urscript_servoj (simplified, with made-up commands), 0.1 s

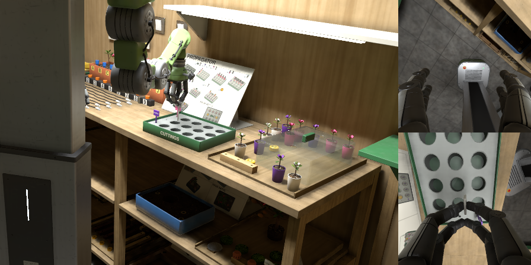R joints 6 7 63 42 121 147 -33, 566 -249 972, 0 0 -100, -85 53 0, 0, tips 18 -5 146, 18 9 146, -18 4 146, -18 -6 145. L joints -13 -53 94 76 107 162 -150, 366 131 987, 0 0 -100, 0 -100 0, 126, tips 18 74 147, 18 -74 147, -18 -74 147, -18 74 147. Torso joints 747. Base. Camera -1182 -587 1473, 94 12 -33, 16 -98 8
right: servoj([0.1022, 0.1238, 1.1042, 0.7273, 2.1033, 2.5626, -0.5847])
right: rq_move(255)
right: set_thumb([0.018, -0.005, 0.146])
right: set_index([0.018, 0.009, 0.146])
right: set_middle([-0.018, 0.004, 0.146])
right: set_ring([-0.018, -0.006, 0.145])
left: servoj([-0.2289, -0.9217, 1.6457, 1.3308, 1.8708, 2.8338, -2.6123])
left: rq_move(0)
left: set_thumb([0.018, 0.074, 0.147])
left: set_index([0.018, -0.074, 0.147])
left: set_middle([-0.018, -0.074, 0.147])
left: set_ring([-0.018, 0.074, 0.147])
set_torso([0.747])
set_base([0.000, 0.000, 0.0000])

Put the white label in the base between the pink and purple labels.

right: servoj([0.0410, 0.2881, 0.9429, 0.7030, 2.1597, 2.4957, -0.4695])
right: set_thumb([0.018, 0.011, 0.138])
right: set_index([0.018, -0.016, 0.133])
right: set_middle([-0.018, -0.017, 0.133])
right: set_ring([-0.018, 0.016, 0.133])
left: servoj([-0.2279, -0.9215, 1.6463, 1.3294, 1.8714, 2.8343, -2.6132])
set_base([0.000, 0.000, 0.0001])
